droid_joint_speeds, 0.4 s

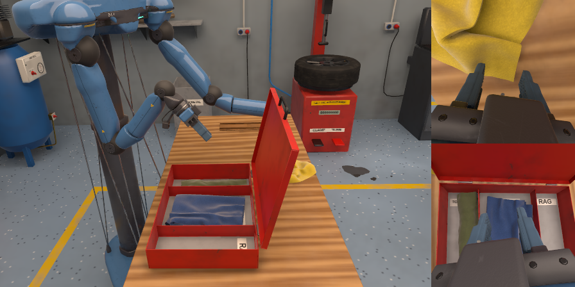R joints -22 3 138 -5 -98 -21, 488 -70 308, 65 18 -74, 54 -79 29, 42. L joints 19 32 53 0 -83 -97, 592 392 35, 3 1 -100, -98 -21 -3, 54. Torso joints 800. Base. Camera 1104 -978 834, -48 75 -45, 85 52 -4

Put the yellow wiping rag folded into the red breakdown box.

[0.00, 0.00, 0.00, 0.00, 0.00, 0.00, 0.56, 0.01, 0.02, -0.05, 0.01, 0.02, -0.03, 0.42, 0.000, 0.000, 0.000, 0.000]
